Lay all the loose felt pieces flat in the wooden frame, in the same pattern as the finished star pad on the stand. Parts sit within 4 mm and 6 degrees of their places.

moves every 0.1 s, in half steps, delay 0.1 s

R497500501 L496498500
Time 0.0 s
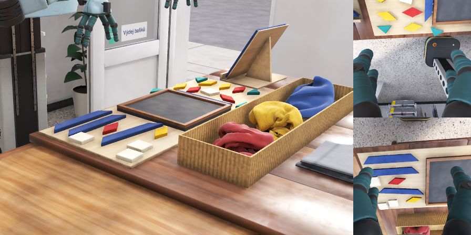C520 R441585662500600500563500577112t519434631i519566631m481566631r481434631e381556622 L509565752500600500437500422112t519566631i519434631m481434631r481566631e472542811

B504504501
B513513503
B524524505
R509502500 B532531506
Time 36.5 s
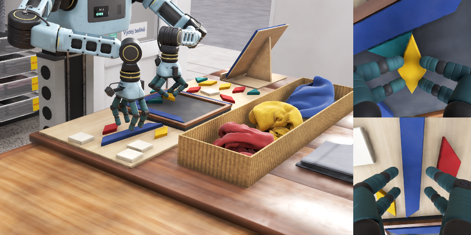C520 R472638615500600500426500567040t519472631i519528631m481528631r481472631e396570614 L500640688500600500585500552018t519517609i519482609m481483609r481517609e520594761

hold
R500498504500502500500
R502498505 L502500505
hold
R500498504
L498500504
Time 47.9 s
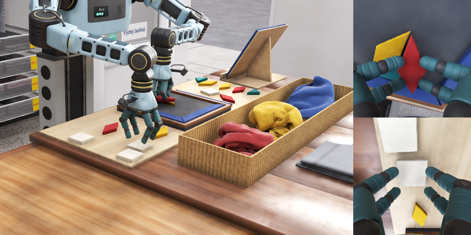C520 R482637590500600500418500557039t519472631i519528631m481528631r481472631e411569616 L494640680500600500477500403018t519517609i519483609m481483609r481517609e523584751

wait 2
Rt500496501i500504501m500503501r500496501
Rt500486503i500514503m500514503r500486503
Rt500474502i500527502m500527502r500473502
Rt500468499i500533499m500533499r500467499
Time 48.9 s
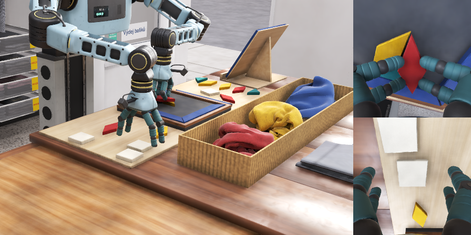C520 R482638590500600500418500557112t519436631i519564632m481564632r481437631e411569616 L494640680500600500477500403018t519517609i519483609m481483609r481517609e523585751

Rt500502500i500498500m500498500r500502500
Rt500512500i500488500m500488500r500513500 L499502502497502501500
R497496501t500512500 L499508502497504501500
R497498501t500511500i500489500m500489500r500512500 L498514504
R499502502t500511500i500490500m500489500r500511500 L500516504
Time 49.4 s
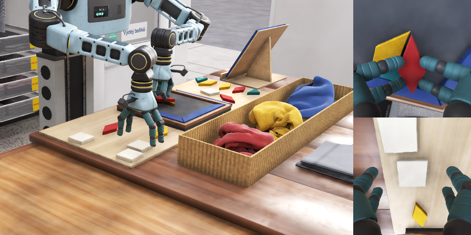C520 R482637590500600500418500557097t519444631i519557632m481557632r481444631e411569616 L494641680500600499476499403018t519517609i519483609m481483609r481517609e523585751

R498508504t500512496i500489498m500489498r500512495 L500514504
R498512504t500511491i500489494m500489494r500512491
R498518504t500506492i500490489m500490489r500506494 L500504504
R498524504t500504492i500494491m500494491r500504492
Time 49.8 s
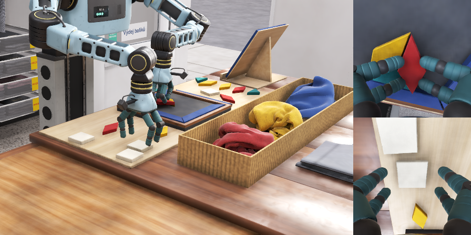C520 R482639590500600500418500557070t519458628i519544630m481544630r481458628e411570616 L494643680500600499475499403018t519517609i519483609m481483609r481517609e523586752

R499528502t500502500i500496500m500496500r500504499
R499530502t500501499i500501500m500501500r500501498 L499500502
R501528503t500500499i500499498m500500498r500500498
R500524504500500500500
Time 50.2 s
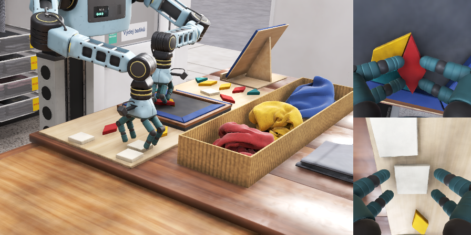C520 R482643590500600500418500557061t519462623i519539624m481538624r481462623e412572617 L494643680500600499475499403018t519517609i519483609m481483609r481517609e523586752

R499514502i500499497m500499497r500500498
Rt500500499
Rm500500499
hold
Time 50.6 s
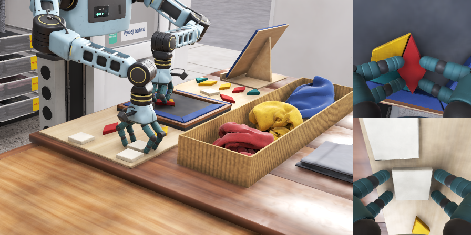C520 R482647590500600500418500557060t519462620i519538621m481538621r481462620e412573617 L494643680500600499475499403018t519517609i519483609m481483609r481517609e523586752

hold
Rt500508494i500493494m500493494r500507494 Lt500496498i500505497m500506497r500495497
Lt500499499i500501499m500501499r500499499
Rt500508494i500493494m500492494r500507494 Lt500502500i500498500m500498500r500502500
Rt500500501i500499500m500499500r500501500 Lt500504500i500496500m500496500r500504500
Rt500502500i500495500m500495500r500505500 Lt500507500i500493500m500493500r500507500
